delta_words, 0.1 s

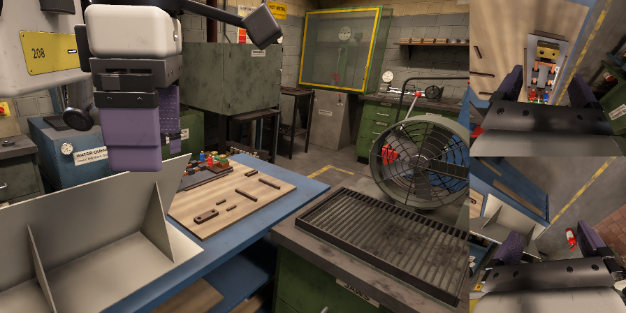R -77 81 255, 0 100 0, 5 0 -100, 94. L -227 339 943, 0 100 0, -70 0 71, 80. Base. Camera 510, 1 37 93, 100 -3 0

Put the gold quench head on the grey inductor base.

done
